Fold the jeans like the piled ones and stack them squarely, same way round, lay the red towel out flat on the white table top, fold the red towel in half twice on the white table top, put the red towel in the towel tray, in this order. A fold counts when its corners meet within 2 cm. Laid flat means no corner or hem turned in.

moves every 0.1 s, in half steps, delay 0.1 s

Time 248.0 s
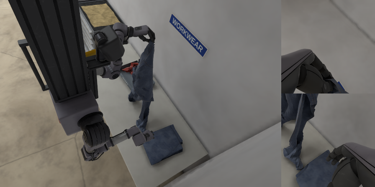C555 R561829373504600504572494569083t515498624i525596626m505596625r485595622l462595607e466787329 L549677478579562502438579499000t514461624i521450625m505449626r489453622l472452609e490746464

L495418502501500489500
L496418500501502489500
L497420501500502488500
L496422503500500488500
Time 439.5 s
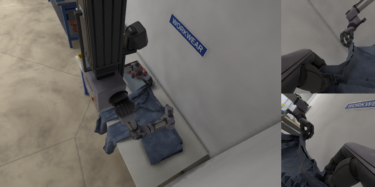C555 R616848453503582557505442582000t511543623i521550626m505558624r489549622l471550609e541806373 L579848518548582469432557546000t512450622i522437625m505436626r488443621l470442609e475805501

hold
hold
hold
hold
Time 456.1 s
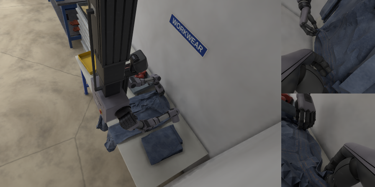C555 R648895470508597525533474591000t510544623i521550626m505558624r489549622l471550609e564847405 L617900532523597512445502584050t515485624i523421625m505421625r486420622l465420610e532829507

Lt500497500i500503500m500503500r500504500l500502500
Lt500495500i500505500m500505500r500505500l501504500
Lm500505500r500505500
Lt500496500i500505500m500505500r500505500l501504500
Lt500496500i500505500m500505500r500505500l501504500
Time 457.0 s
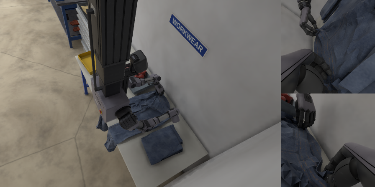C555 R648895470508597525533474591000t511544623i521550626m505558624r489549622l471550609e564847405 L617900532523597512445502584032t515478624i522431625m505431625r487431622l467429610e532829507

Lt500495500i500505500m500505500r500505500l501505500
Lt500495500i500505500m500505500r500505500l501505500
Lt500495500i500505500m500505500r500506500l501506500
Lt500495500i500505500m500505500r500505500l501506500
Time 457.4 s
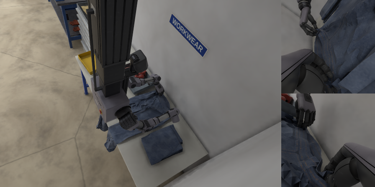C555 R648895470508597525533474591000t511544623i521550626m505558624r489549622l471550609e564847405 L617900532523597512445502584020t515472625i522437625m505437625r488437622l468434610e532829507

Lt500495500i500505500m500505500r501506500l501506500
Lt500495500i500505500m500505500r501506500l501506500
Lt500495500i500505500m500505500r501506500l501506500
Lt500495500i499505500m500505500r501506500l501506500
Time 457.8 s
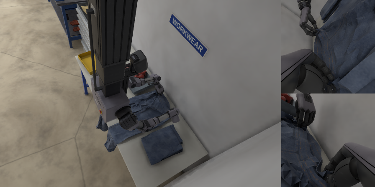C555 R648895470508597525533474591000t511544623i521550626m505558624r489549622l471550609e564847405 L617900532523597512445502584008t515466625i521443625m505443625r488444622l470442610e532829507

Lt500494500i499506500m500506500r501506499l501506500
Lt500494499i499506499m500506499r501506499l501506499
Lt500493499i499506498m500506499
Lt500493500
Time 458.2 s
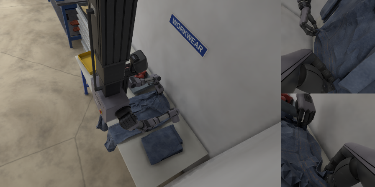C555 R648895470508597525533474591000t511544623i521550626m505558624r489549622l471550609e564847405 L617900532523597512445502584000t515461625i521449626m505450626r489451622l471449610e532829507

Ll500501500
Lt500491498i500503499
R500498500 Lt502479492i499512496m500506498
R500496500 L500498500t504467483i498519492m500509495
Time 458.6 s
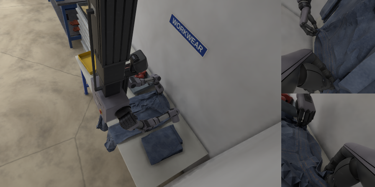C555 R648895470508597525533474591000t511544623i521550626m505558624r489549622l471550609e564847405 L617900532523597512445502584000t515459626i521449626m505452626r489453621l472452609e532829507

R500492500500498500500 L500492500t506463479i498524489m500511494
R500486500503494499500 L497484501498502499500
R501478498504492497500 L494470499496502495500
R499474497504490497500 L491460500494502494500
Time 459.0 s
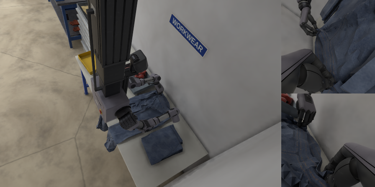C555 R648894470507596525531474591000t511544623i521550626m505558624r489549622l471550609e565847405 L617898532523597512446503584000t513453624i521449626m505453626r489453621l472452609e531830506

R498472499504488500500 L489460499493502496500
R501470498505486498500 L492458502495502497500
R501468498504488497500 L495458502495502497500
R499468497505488498500 L491460504493502496500
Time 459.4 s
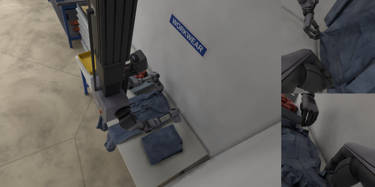C555 R648887470506595529522470593000t511544623i521550626m505558624r489549622l471550609e567847403 L615888532527596507447508585000t513453624i521450626m505453626r489453621l472452609e526835506

R498466499504488500500 L485464510491502495500t502503501i500500499m500496500r500496500l499496500
R499464497504490500500 L482464515490504494500
R499462497505490498500 L480464519490504494500i500501499m500497500
R497464496505490498500 L480466519490502492500t501500499i500503499m500499500
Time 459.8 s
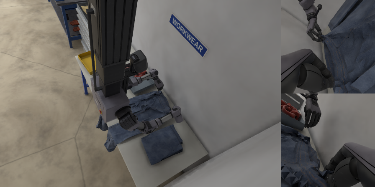C555 R647881469505595532516468593000t511544622i521550626m505558624r489549622l471550609e568846401 L612881533530595502449514585000t514456625i521447626m505451625r489450621l471449609e523836509

R498462495504490500500 L480466519490502492500t501492497i499507498m500502499
R497464496504490500500 L481468517490504494500t502487495i499510497m500503499
R499462497505490498500 L483466518490504494500t504473487i499517493m500507496
R499468497504492500500 L487470516491502495500t503482492i499513495m500504498
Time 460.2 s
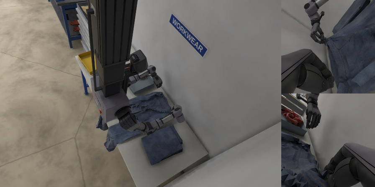C555 R646874468503593536509464593000t511544623i521550626m505558624r489549622l471550609e570846399 L608874537534594495452523585000t514455624i521447626m505451625r489449621l471448609e519837514

R500480500 L492484507495502497500t503487495i499510496m500503498
R502492501 Lt503487494i499511495
Lt503486494
Lt503482492i499514494m500505497
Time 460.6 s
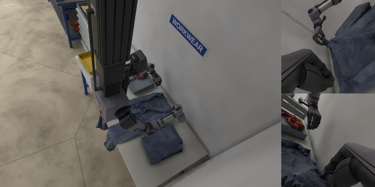C555 R645870468501593537506463593000t511544623i521550626m505558624r489549622l471550609e571845398 L606870538536593490454527584000t514454623i521447626m505451625r489449621l471448609e517837517

Lt504477489i499517493m500506497
Lt504476488
L503498502t504479490i499516493
Lt504483492i499514494m500505497
hold
Lt504482491i499515494
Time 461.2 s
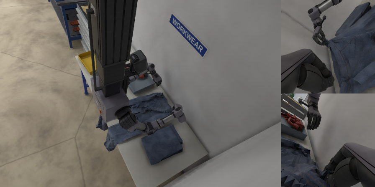C555 R645870468501593537506463593000t511544623i521550626m505558624r489549622l471550609e571845398 L606870539536593490454527584000t514452623i521447626m505450625r489449621l471448609e517837517

Lt504480490i499516493m500506497
Lt504479490
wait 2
Lt504480491
Lt504481491i499515494
Lt504482491m500505497
Lt503487494i499512495m500504498
R504502500 L503502499502500501500t503489496i499510496m500502499r500498501l500498501
R506518501498502499500 L509508496504498505500t501508502i501493501m500486503r499483504l497486503
R509532500497502498500 L517510494507498508500t499538504i503470503m500465504r497463503l493466500
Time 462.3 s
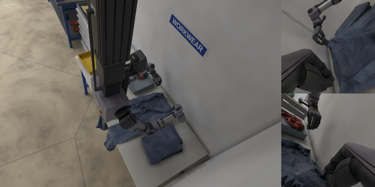C555 R645871468501593537506463593000t511544623i521550626m505558624r489549622l471550609e572845398 L606871539536593491453526584000t514453623i521446626m505450625r489448622l471446610e517837517

R509538500494502499500 L521512491509498512500t498548502i504458500m500455501r496454499l491460495
R512538500494504499500 L518512492509498512500t501545499
R510538499496504500500 L518512492510498510500i502479496m500484497
R508540498496504500500 L517512491510498510500m500491498r500495498
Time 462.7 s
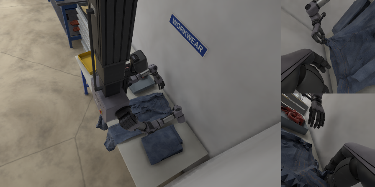C555 R647879468503594534509466594000t511544623i521550626m505558624r489549622l471550609e572844400 L610873537529596497450517585082t514502626i525405627m505405627r485401623l462405606e522834514

R510538499493504501500 L519514490509500512500t500504499l500498500
R509538500493506501500 L519520490509500512500r500499500
R509538500496506500500 L520526488509500512500l500498499
R506540497496506500500 L519532486508500514500
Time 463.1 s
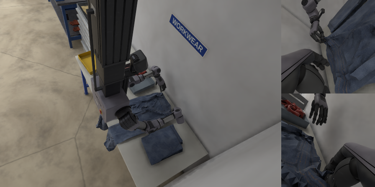C555 R649888468503595530512470595000t511544623i521550626m505558624r489549622l471550609e572844401 L613877535520598504449507586095t515509624i526399625m505398625r484398622l461403606e528831510

R509540496494506499500 L521534487508502514500
R508534498494504499500 L520528488508502514500
R505518498 L510514494
L504504497
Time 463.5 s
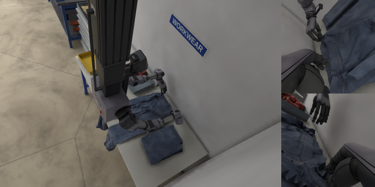C555 R651896467504597526515474595000t511544622i521550626m505558624r489549622l471550609e573842403 L617884533511599510450497586095t515509624i526399625m505398625r484398622l461403606e537821508

hold
hold
R502500501 L501500498
L503510486502502501500
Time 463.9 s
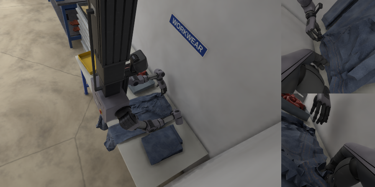C555 R651896467504597526515474595000t511544622i521550626m505558624r489549622l471550609e573842403 L617884533511599510450497586095t515509624i526399625m505398625r484398622l461403606e537821508

L506520473505502503500
L507524467505502503500
L509524468505502503500
L505528478505502503500
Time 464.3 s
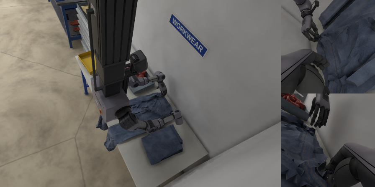C555 R651896467504597526515474595000t511544623i521550626m505558624r489549622l471550609e573842403 L618888527509599512451494587095t515509624i526399625m505398625r484398622l461403606e538822505

L504532484
L501538494
L501536498
L501522503
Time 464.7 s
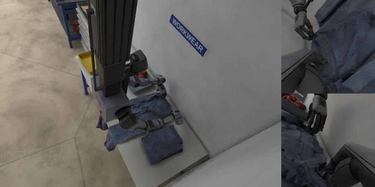C555 R651896467504597526516474595000t511544623i521550626m505558624r489549622l471550609e573842403 L618896525508599514452491587095t515509624i526399625m505398625r484398622l461403606e541817504

hold
hold
L500500500500502500500
hold
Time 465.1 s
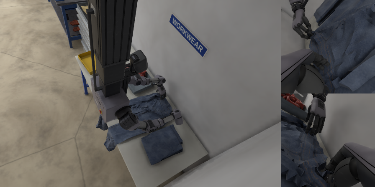C555 R651896467504597526515474595000t511544623i521550626m505558624r489549622l471550609e573842403 L618897525508599514452491587095t515509624i526399625m505398625r484398622l461403606e542814505

hold
hold
Le497510498
R502498501 L502498501
